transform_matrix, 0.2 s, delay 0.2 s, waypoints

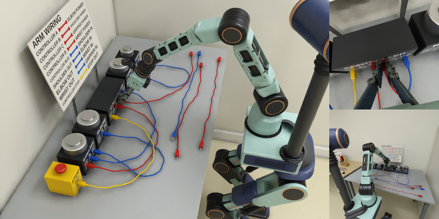R 634 -2 57, 50 1 -87, 1 -100 0, 13. Base. Camera 188 1059 1055, 17 -71 -68, -97 -24 0
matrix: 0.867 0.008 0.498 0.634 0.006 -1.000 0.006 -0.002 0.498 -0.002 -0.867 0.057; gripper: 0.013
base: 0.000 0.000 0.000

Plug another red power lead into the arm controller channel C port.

matrix: 0.867 0.018 0.497 0.632 0.017 -1.000 0.006 -0.002 0.497 0.003 -0.868 0.057; gripper: 0.000
